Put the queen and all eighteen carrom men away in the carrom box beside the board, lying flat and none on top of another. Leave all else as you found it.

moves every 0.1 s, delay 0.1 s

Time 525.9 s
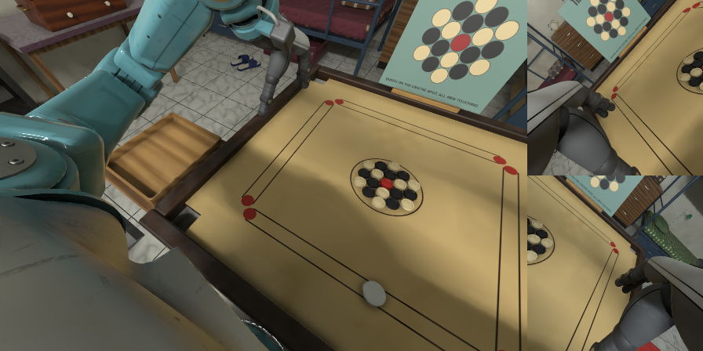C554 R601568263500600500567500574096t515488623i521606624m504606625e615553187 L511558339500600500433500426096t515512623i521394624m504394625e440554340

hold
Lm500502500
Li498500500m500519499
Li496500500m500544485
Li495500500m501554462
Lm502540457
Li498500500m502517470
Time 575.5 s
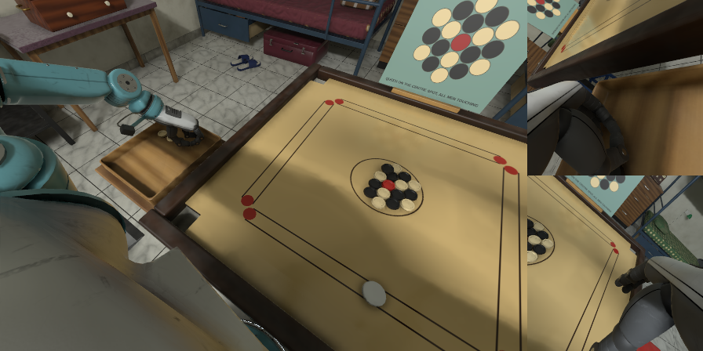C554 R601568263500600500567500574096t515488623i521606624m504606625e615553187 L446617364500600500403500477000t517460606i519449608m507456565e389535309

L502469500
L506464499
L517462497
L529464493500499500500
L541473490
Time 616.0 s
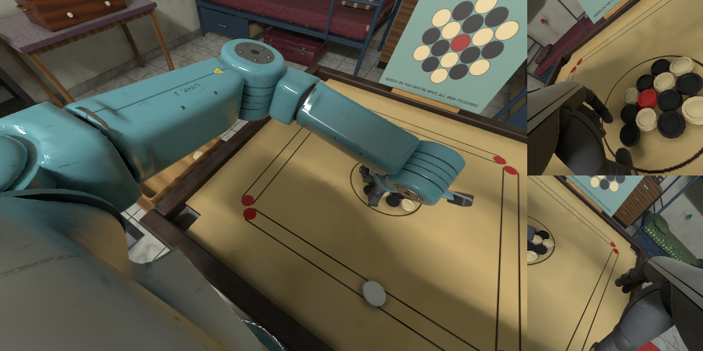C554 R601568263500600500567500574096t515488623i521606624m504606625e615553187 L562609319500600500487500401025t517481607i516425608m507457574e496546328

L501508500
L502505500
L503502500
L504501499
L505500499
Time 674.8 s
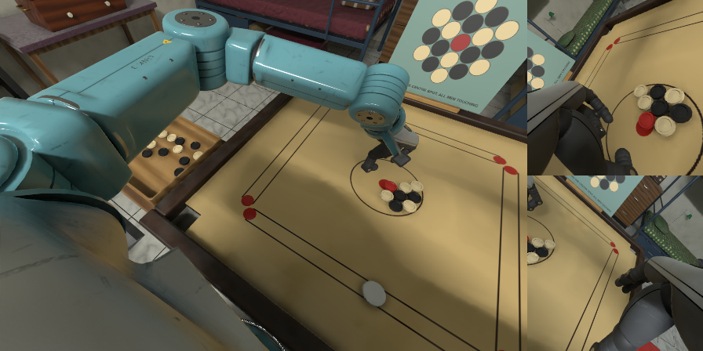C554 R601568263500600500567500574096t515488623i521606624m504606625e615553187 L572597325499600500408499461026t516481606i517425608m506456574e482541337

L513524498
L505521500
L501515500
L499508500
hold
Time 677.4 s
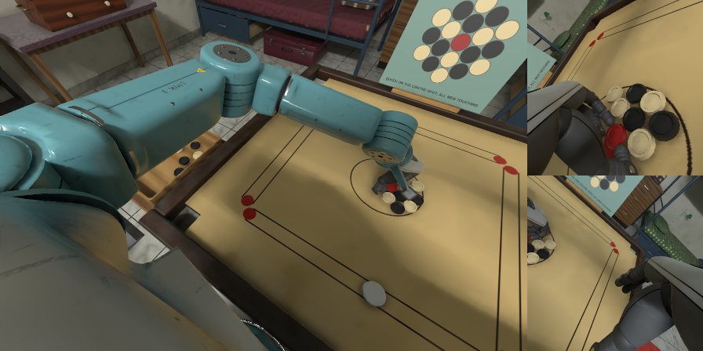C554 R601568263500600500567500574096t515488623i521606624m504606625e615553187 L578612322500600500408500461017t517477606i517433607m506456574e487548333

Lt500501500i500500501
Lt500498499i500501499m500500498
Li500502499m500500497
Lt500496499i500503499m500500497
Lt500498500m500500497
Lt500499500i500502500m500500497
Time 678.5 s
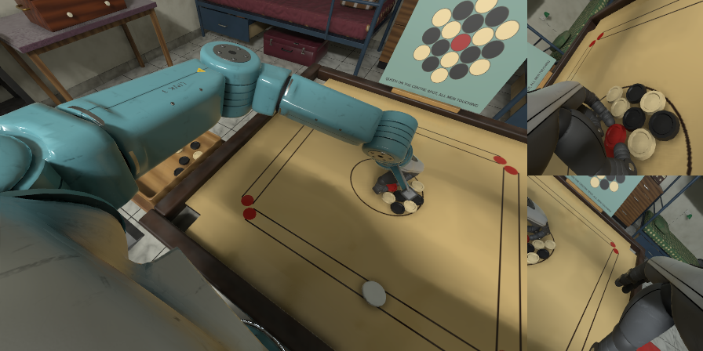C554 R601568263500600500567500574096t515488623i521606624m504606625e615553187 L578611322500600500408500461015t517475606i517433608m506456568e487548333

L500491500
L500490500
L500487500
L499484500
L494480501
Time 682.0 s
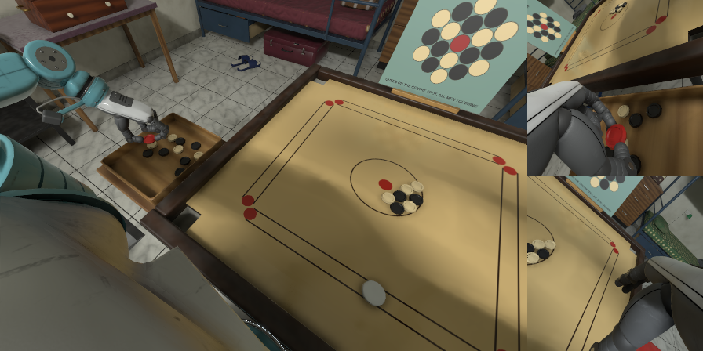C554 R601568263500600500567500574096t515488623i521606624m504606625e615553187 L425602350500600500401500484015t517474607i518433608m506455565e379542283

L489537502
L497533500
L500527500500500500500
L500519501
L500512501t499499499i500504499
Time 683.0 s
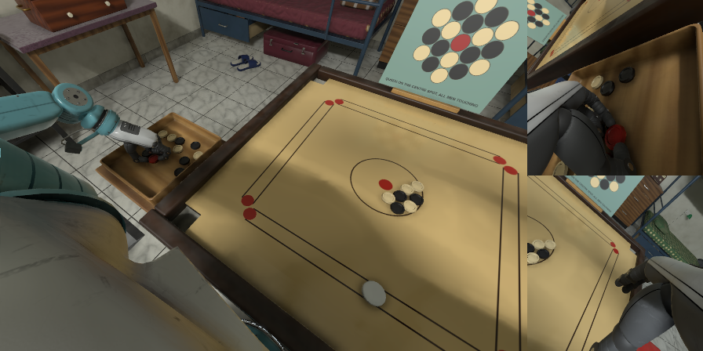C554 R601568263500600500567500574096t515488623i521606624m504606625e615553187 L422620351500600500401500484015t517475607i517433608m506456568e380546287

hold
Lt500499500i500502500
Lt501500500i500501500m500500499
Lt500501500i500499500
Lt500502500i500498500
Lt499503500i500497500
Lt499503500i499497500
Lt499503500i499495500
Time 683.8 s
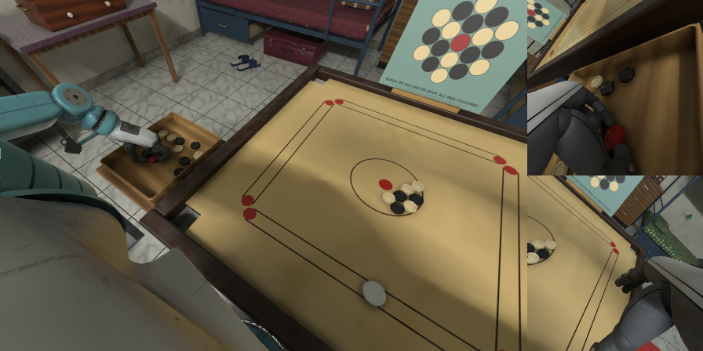C554 R601568263500600500567500574096t515488623i521606624m504606625e615553187 L422620351500600500401500484018t517477607i517431608m506456567e380546287

hold
hold
Li499498501
hold
Li500499501
Lt500499500
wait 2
L500497500
L500493500
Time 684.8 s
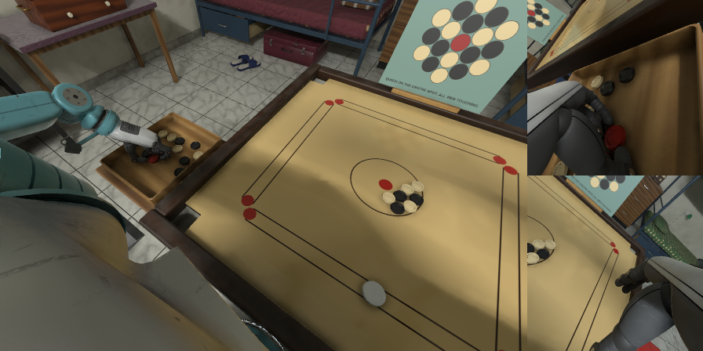C554 R601568263500600500567500574096t515488623i521606624m504606625e615553187 L422620351500600500401500484022t516479607i517427608m506456567e380546287

L500486500m500500502
L500480500m500501505
L501472500i500501499m500500505
L504466500m500500504e498495494
L514462500t501500500m500500503
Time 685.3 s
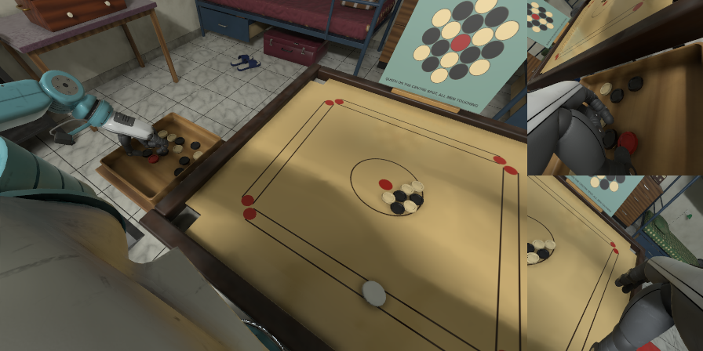C554 R601568263500600500567500574096t515488623i521606624m504606625e615553187 L422610351500600500401500484022t516479607i517427608m506457572e379543284

L527463501
L540472500500498500500
L548482499500495500500
L552489498500493500500
L554493496500492499500t500502500i500497500e507495521
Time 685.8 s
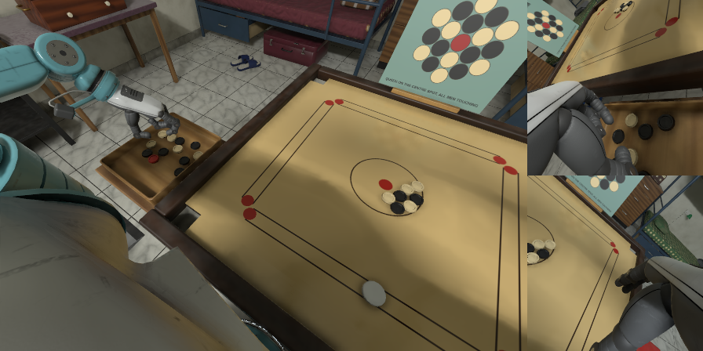C554 R601568263500600500567500574096t515488623i521606624m504606625e615553187 L440595351499600500402499479022t517479607i517428607m506457574e380538290

L555496495500491499500
L555497495500489499500
L554497494500488499500
L554498493500487499500
L553499492500486499500
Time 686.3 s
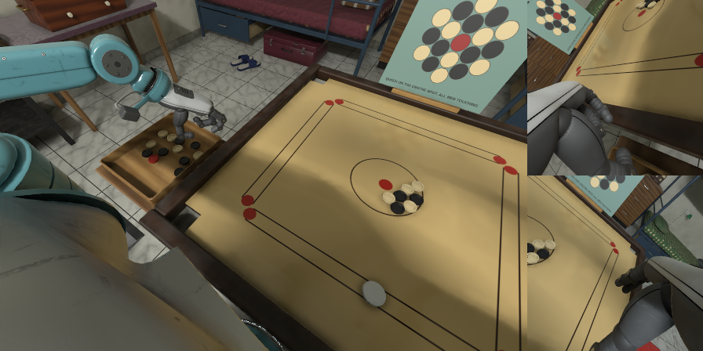C554 R601568263500600500567500574096t515488623i521606624m504606625e615553187 L469593348499600500408499461025t517481607i517425607m506457574e387535306

L553499491500485499500
L554500490500484499500
L554500489500484499500
L554500488500484500500e554503545
L553500487500484500500
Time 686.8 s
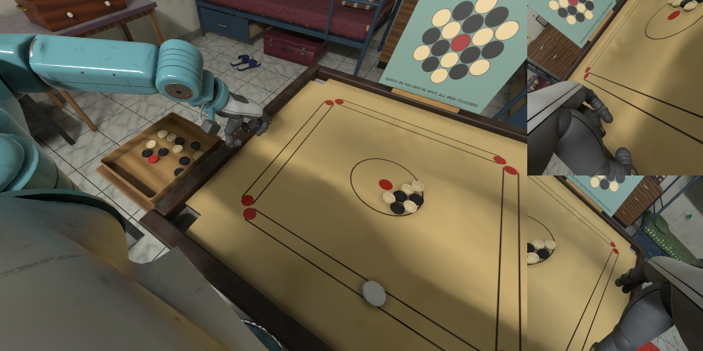C554 R601568263500600500567500574096t515488623i521606624m504606625e615553187 L497593343500600500421500438025t517481607i517425607m506457574e409537329

L553500486501485499500e567501536
L552501485500486499500
L552500485500487500500
L552499483500487500500
L552500481500489500500e572501505
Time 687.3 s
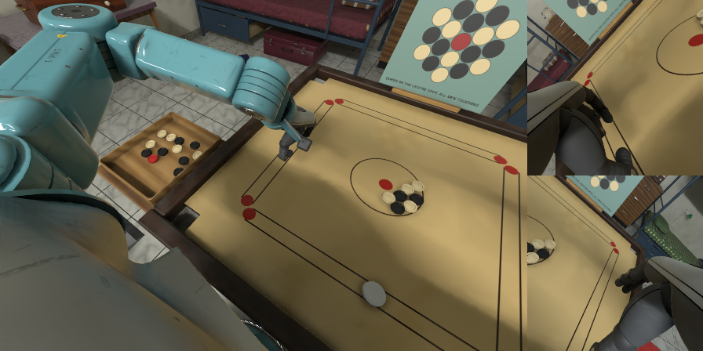C554 R601568263500600500567500574096t515488623i521606624m504606625e615553187 L525593335500600500440500420025t517481607i517425607m506457574e446539343

L552501481500491500500
L551501480501492500500
L551502478501493499500
L551503478500496499500e557502482
L549505478500498500500
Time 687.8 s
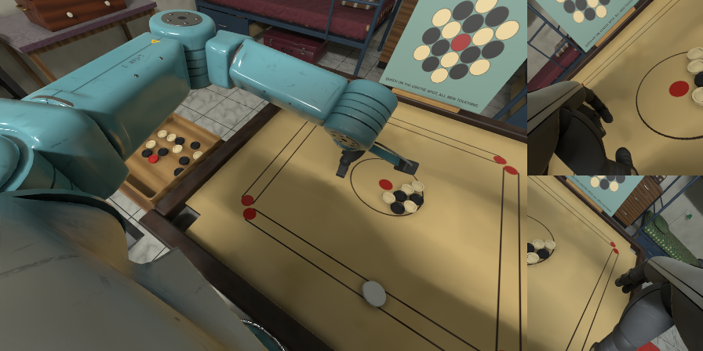C554 R601568263500600500567500574096t515488623i521606624m504606625e615553187 L553594324500600500453500411025t517481607i517425607m506457574e480540338

L545508479
L539513480
L529519485
L518523490e516511487
L508523496
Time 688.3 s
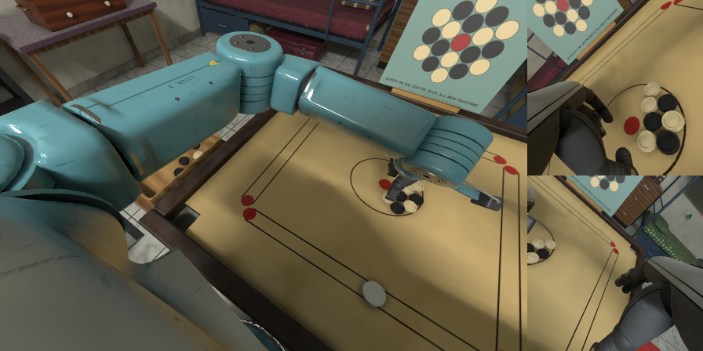C554 R601568263500600500567500574096t515488623i521606624m504606625e615553187 L573600315499600500455499411025t517481607i517425607m506457574e498545327

L502519499
L500517501
L500513501
L500511500
L500508499
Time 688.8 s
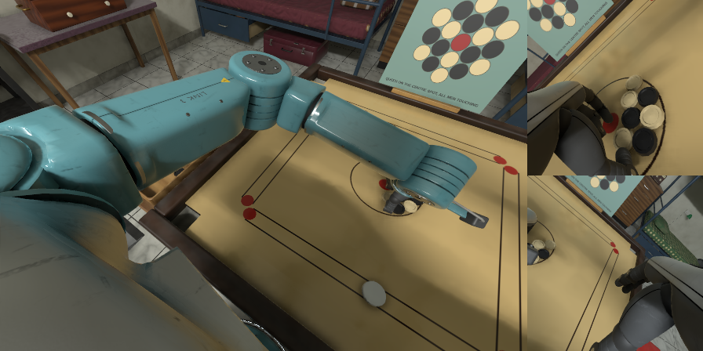C554 R601568263500600500567500574096t515488623i521606624m504606625e615553187 L574609314500600500454500411025t517481607i517425607m506457574e498549326

L500506499
L500504500
hold
L500501500
Lt500498500i500502501
Lt500495500i500505501
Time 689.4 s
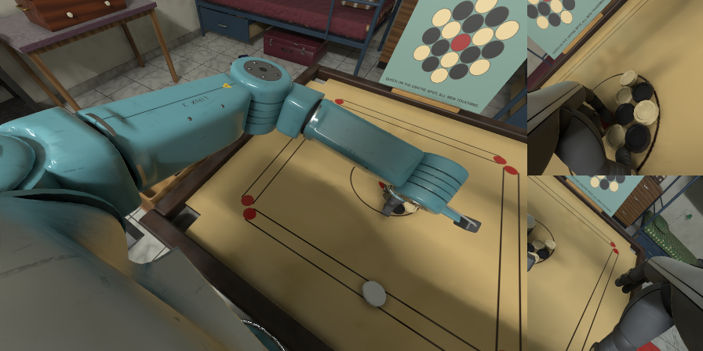C554 R601568263500600500567500574096t515488623i521606624m504606625e615553187 L574612314500600500454500411024t517480607i517425607m506457574e498550325

hold
Li500505500
Lt500499500i500505500
Lt501498500i501505500
Li501505500
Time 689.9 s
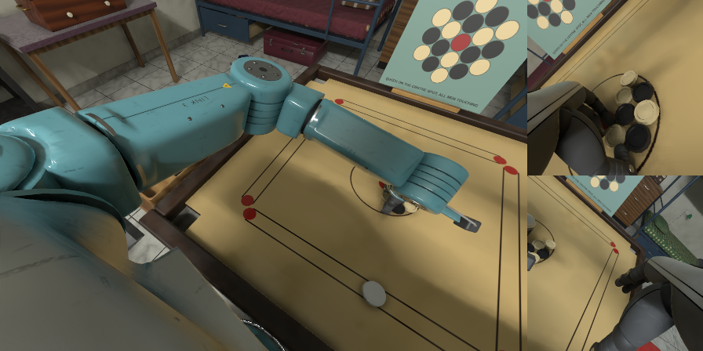C554 R601568263500600500567500574096t515488623i521606624m504606625e615553187 L574612314500600500454500411016t517476607i517433608m506457574e498550325

Lt500501499i500501500
Lt500499499i500502499m500500498
Lt500498499m500500497
Lt500496499i500503499m500500497
L500497500m500500497
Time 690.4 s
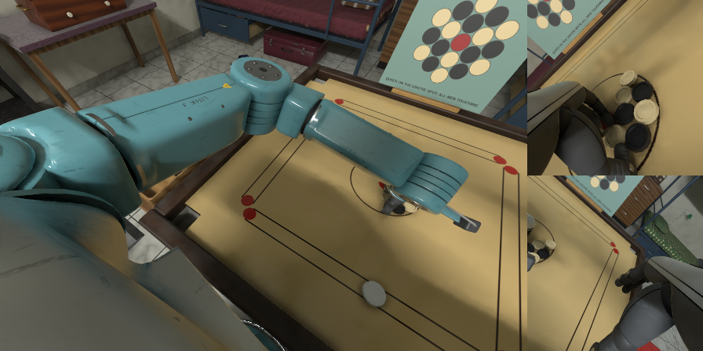C554 R601568263500600500567500574096t515488623i521606624m504606625e615553187 L574612314500600500454500411015t517475606i517433607m506457571e498550325

L500494500t500497499i501504499m500500497
L500491500m500500497
L500490500t500499499i501503499m500500497
L500487500e500490502
L499484501m500499500
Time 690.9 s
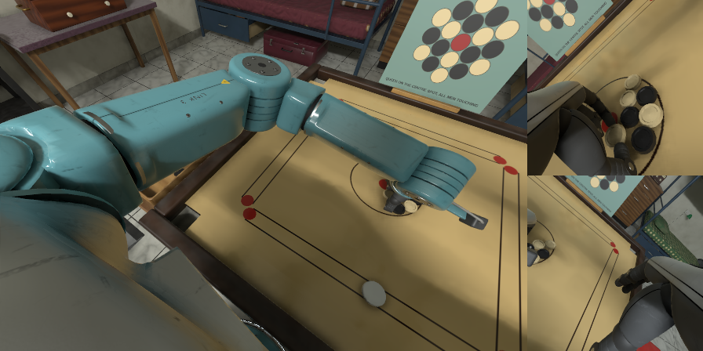C554 R601568263500600500567500574096t515488623i521606624m504606625e615553187 L574607314500600500454500411015t517475607i518433607m506457567e498548326

L496480503
L490477507
L479477514
L469480520e469487521
L461486524
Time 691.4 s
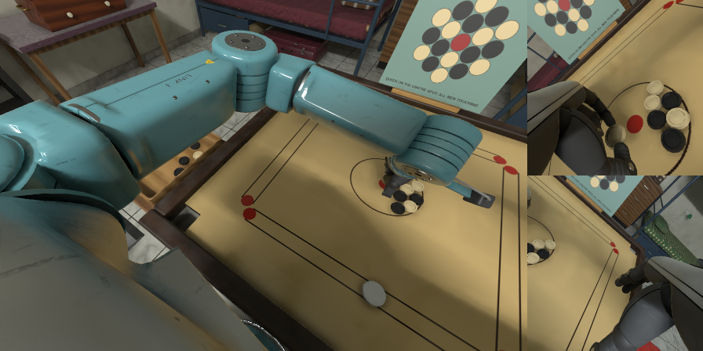C554 R601568263500600500567500574096t515488623i521606624m504606625e615553187 L566596319500600500454500411015t517475606i518433607m506456567e490542333

L456491525500501500500
L453495526500503500500i500503499e447494520
L452497526500504501500t500498499
L452498524499504501500i500504499m500500499
L452499522499504501500t500497499m500500498
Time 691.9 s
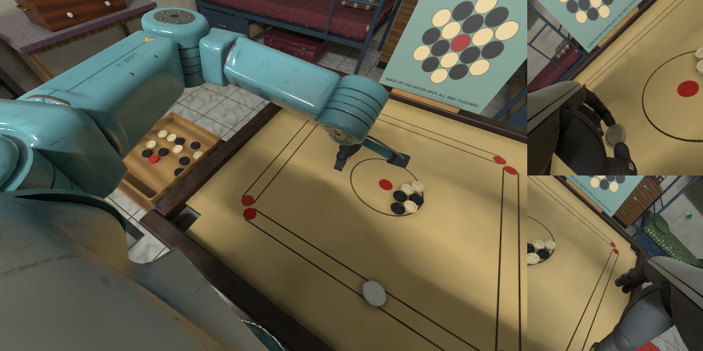C554 R601568263500600500567500574096t515488623i521606624m504606625e615553187 L541593333500600500450500413015t517475607i517433607m506456567e462539342

L450500521500505501500e438495502
L449500519500506500500
L449500518500507500500m500500499
L449501517500507500500
L449500516500507501500
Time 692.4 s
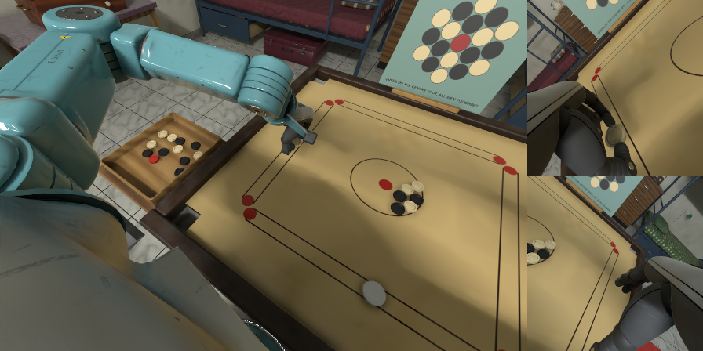C554 R601568263500600500567500574096t515488623i521606624m504606625e615553187 L515593343500600500440501420015t517474607i517433608m506456565e428538339

L448500515500507501500
L447500514499507500500
L447500513499507500500
L447500510500507500500
L447500508500506500500e457499454
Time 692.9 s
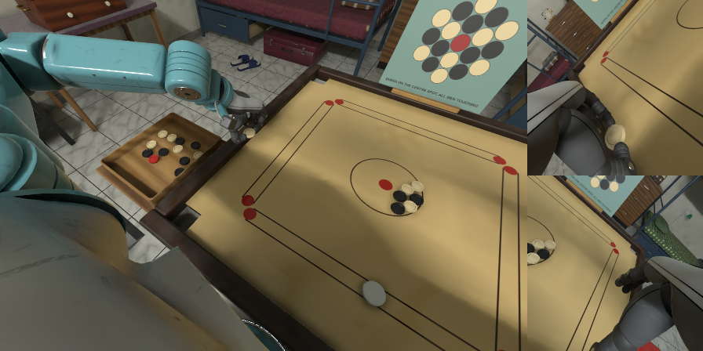C554 R601568263500600500567500574096t515488623i521606624m504606625e615553187 L487593350500600500430500428015t517474607i517433608m506456565e398536320

L447501507500506500500
L447502507500506501500
L446502505500505501500e475497455
L445503503500504500500
L446506501500504500500
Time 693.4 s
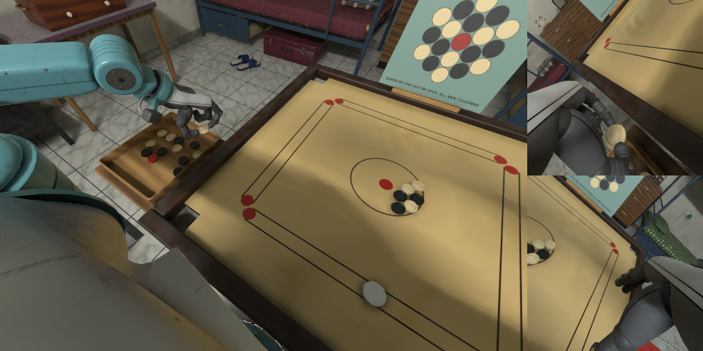C554 R601567263500600500567500574096t515488623i521606624m504606625e615553187 L458593352501600500424501435015t517474607i517433608m506456565e382534295

L447511500500503501500e488499464
L453522500500502501500
L461531500
L475537499
L489537499e501508504
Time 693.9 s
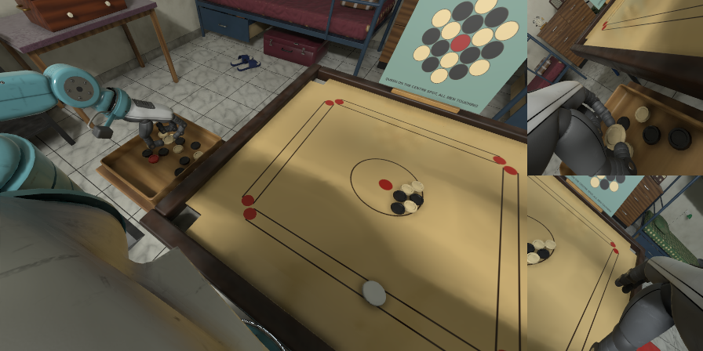C554 R601568263500600500567500574096t515488623i521606624m504606625e615553187 L436606352500600500422500437015t517474607i517433608m506456565e378536283

L497533499t499498499
L500526500t499499499m500500501
L501519500i500503499
L501512499m500500502
L500508499
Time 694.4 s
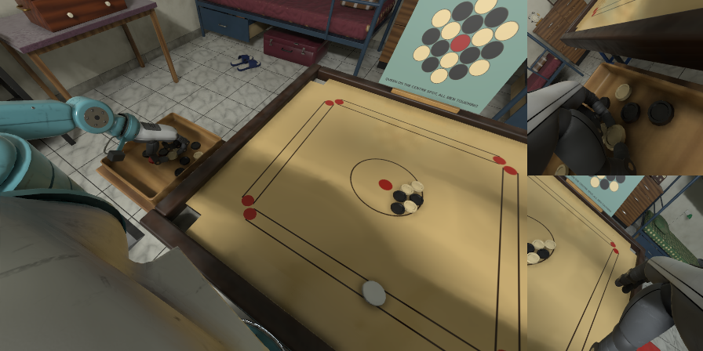C554 R601568263500600500567500574096t515488623i521606624m504606625e615553187 L436619352500600500422500437015t517474607i517434608m506456566e379538287

L500505500m500500502
hold
hold
L500500500
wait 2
Li500501500
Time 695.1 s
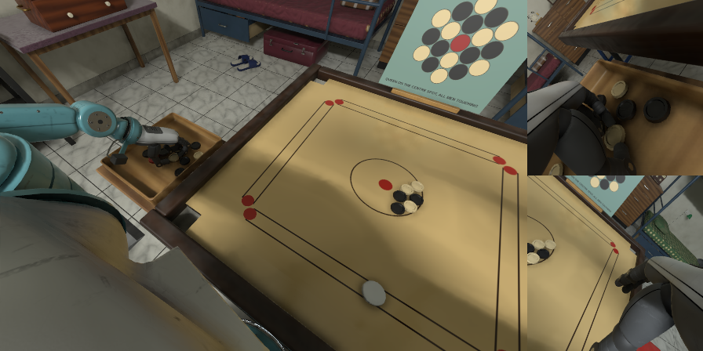C554 R601568263500600500567500574096t515488623i521606624m504606625e615553187 L436621352500600500422500437015t517474607i517433608m506456568e379538287

Lt501500500i500501500
Lt500501500i500499500
Lt500502500i500498500
Lt499503500i500497500
Lt499503500i499497500
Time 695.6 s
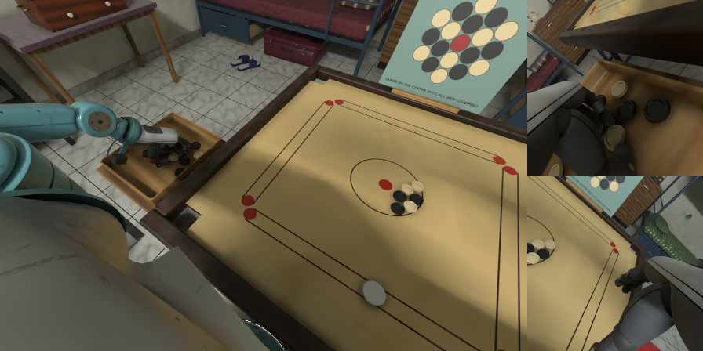C554 R601568263500600500567500574096t515488623i521606624m504606625e615553187 L436621352500600500422500437017t517476607i517432608m506456568e379538287

Li499496500
hold
Li500497500
hold
Li500499500
hold
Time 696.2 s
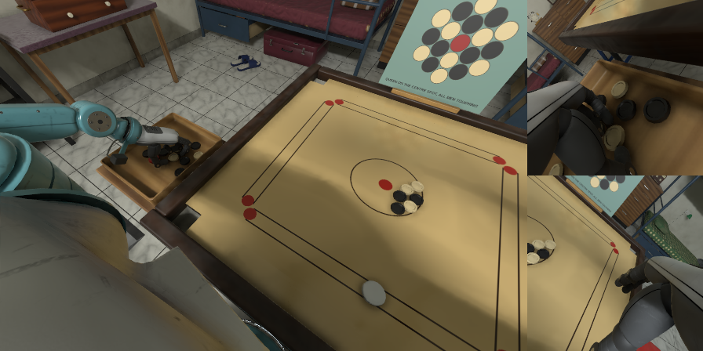C554 R601568263500600500567500574096t515488623i521606624m504606625e615553187 L436621352500600500422500437022t516479607i517427607m506456568e379538287

hold
L500497500i500501500
L500492500
L500485500m500500502
L500478500m500501504e498499490
L501471500m500501505
L504465499
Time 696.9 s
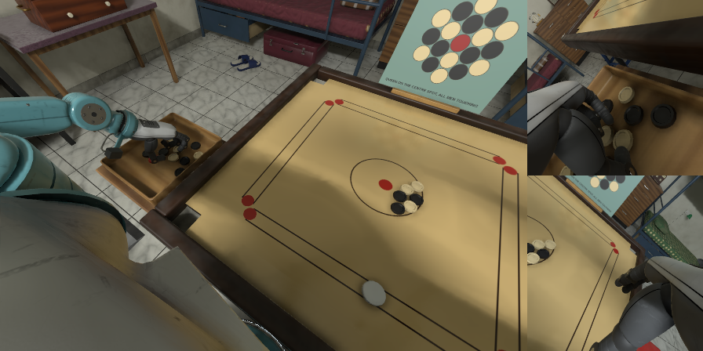C554 R601568263500600500567500574096t515488623i521606624m504606625e615553187 L436613352500600500422500437021t516479607i517428607m506456571e378537283

L516462497m500500502
L529463495499502500500
L542472493499504500500m500500501e504498518
L550483491500506500500
L555491490500508499500
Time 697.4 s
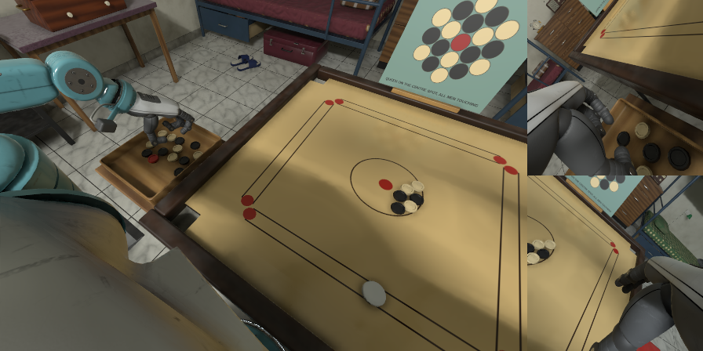C554 R601568263500600500567500574096t515488623i521606624m504606625e615553187 L449596349500600500420500440021t516479607i517428607m506457574e380534289

L556495490500510499500t500503500i499497500
L555497489500512500500
L555498489500514500500i500498500
L556498489500515499500
L556499490500516499500
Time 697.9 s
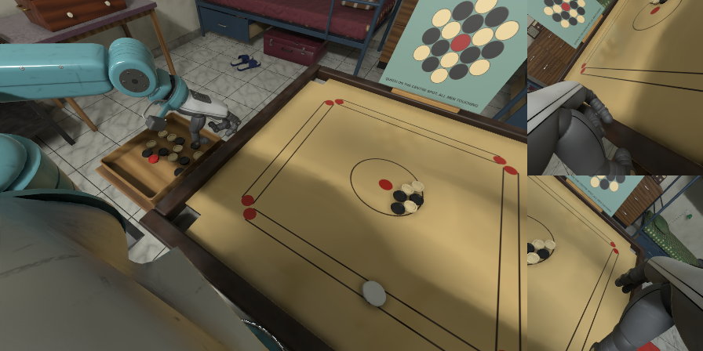C554 R601568263500600500567500574096t515488623i521606624m504606625e615553187 L479593344500600500409500459025t516481607i516425607m506457574e392535313

L556499489500518500500
L556499489500519500500
L556500489500519499500e548503537
L556500490500518499500
L555499491501518499500
